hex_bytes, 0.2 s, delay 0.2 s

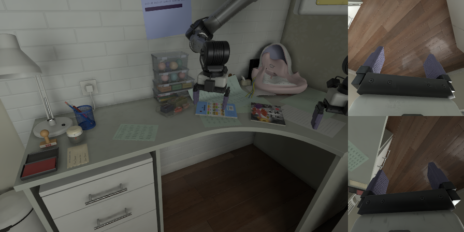R 131 295 626, 0 100 0, 92 0 -40, 94. L 462 291 453, 0 100 0, 92 0 -40, 94. Camera 1263, 0 49 87, 100 0 0

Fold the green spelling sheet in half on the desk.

7DB64C7797FE7FF99E3BE8018078008008007FB000
